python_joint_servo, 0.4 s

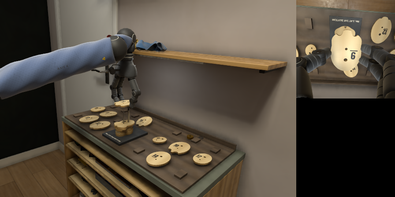R joints 35 1 25 78 -34 -113 -66, 886 -426 171, 2 1 -100, 25 97 1, 63, tips 0 -43 176, 15 42 178, -15 42 178. Torso joints 946. Base. Camera 178 -941 441, 83 48 -28, 50 -86 4
arm.servo_j([0.610, 0.021, 0.441, 1.358, -0.590, -1.972, -1.150])
arm.gripper.move(0.063)
arm.move_thumb(0.000, -0.043, 0.176)
arm.move_index(0.015, 0.042, 0.178)
arm.move_middle(-0.015, 0.042, 0.178)
torso.move(0.946)
base.move(0.000, 0.000, 0.000)

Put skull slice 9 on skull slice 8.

arm.servo_j([0.605, 0.028, 0.433, 1.353, -0.591, -1.962, -1.145])
arm.gripper.move(0.048)
arm.move_thumb(0.000, -0.028, 0.173)
arm.move_index(0.015, 0.030, 0.176)
arm.move_middle(-0.015, 0.031, 0.176)
